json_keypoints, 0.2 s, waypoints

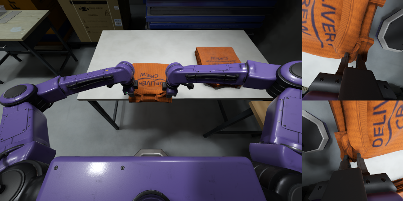R 479 -102 34, 17 0 -99, 99 0 17, 26. L 487 114 34, 17 0 -98, -98 0 -17, 26. Base. Head 0 60. Camera 117 0 587, 50 0 -87, 0 -100 0
{"right": {"points": [458.7, -102.2, 152.5, 456.1, -102.3, 30.3, 501.9, -102.4, 38.1]}, "left": {"points": [466.7, 113.9, 152.6, 464.8, 113.8, 30.4, 510.2, 113.6, 38.4]}, "base": [0.0, 0.0, 0.000], "head": [0.001, 1.049]}

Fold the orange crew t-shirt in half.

{"right": {"points": [461.8, -102.2, 162.4, 455.0, -102.2, 40.2, 502.9, -102.3, 47.1]}, "left": {"points": [469.8, 114.0, 162.0, 463.6, 113.8, 39.8, 511.2, 113.6, 46.8]}, "base": [-0.1, 0.0, 0.000]}
